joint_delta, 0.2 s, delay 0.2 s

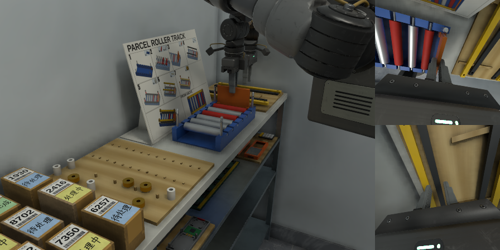R joints 101 21 -130 51 -67 30 -73, 669 -349 879, 0 0 -100, -28 96 0, 30. L joints 108 -10 -112 77 -66 22 16, 525 -67 924, 2 -6 -100, 29 -96 6, 7. Torso joints 679. Camera -162 825 1247, 66 -64 -38, -70 -72 0

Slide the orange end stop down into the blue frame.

R500500500500500500500500 L502456476441477539476493
